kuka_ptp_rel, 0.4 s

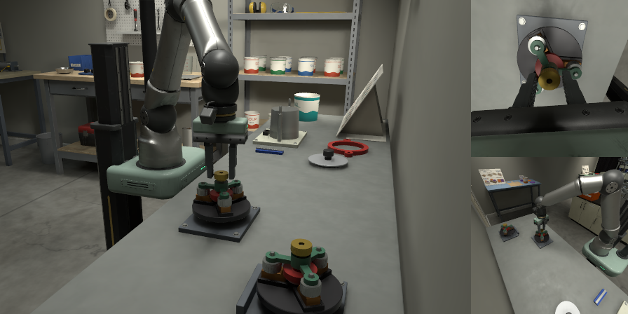R joints 28 23 -22 99 10 60 27, 396 -359 968, 0 0 -100, -99 -17 0, 37. Torso joints 449. Base. Camera 697 -1136 1271, -31 90 -30, 94 33 0

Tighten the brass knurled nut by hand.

PTP_REL {A1 7.34, A2 -0.97, A3 9.44, A4 0.19, A5 -4.21, A6 -0.61, A7 -46.52}
